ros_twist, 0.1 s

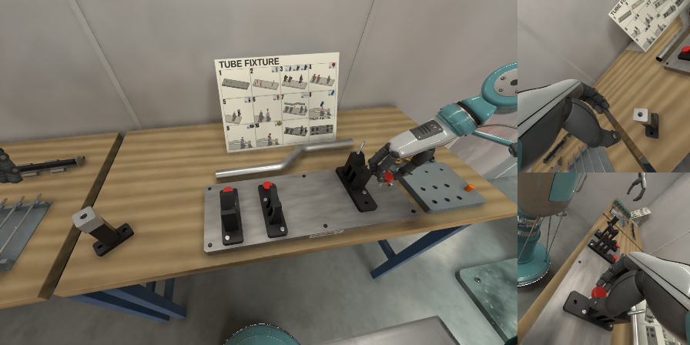R 395 -355 999, 1 1 -100, 16 99 1, 21, tips 15 27 125, 21 63 126, 4 63 125. L 396 360 1098, 0 0 -100, -98 17 0, 47, tips 15 -16 125, 24 -77 126, 6 -78 125. Base. Camera 154 -13 1338, 66 -11 -75, -17 -99 0

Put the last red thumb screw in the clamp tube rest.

right_twist: {linear: {x: -0.004, y: 0.020, z: -0.157}, angular: {x: 0.02, y: 0.02, z: 0.42}}
right_gripper: {position: 0.007}
right_thumb: {thumb_x: 0.000, thumb_y: 0.000, thumb_z: 0.000}
right_index: {index_x: 0.000, index_y: 0.000, index_z: 0.000}
right_middle: {middle_x: 0.000, middle_y: 0.000, middle_z: 0.000}
left_twist: {linear: {x: 0.000, y: 0.000, z: 0.000}, angular: {x: 0.00, y: 0.00, z: 0.00}}
left_gripper: {position: 0.047}
left_thumb: {thumb_x: 0.000, thumb_y: 0.000, thumb_z: 0.000}
left_index: {index_x: 0.000, index_y: 0.000, index_z: 0.000}
left_middle: {middle_x: 0.000, middle_y: 0.000, middle_z: 0.000}
cmd_vel: {linear: {x: 0.000, y: 0.000}, angular: {z: 0.00}}
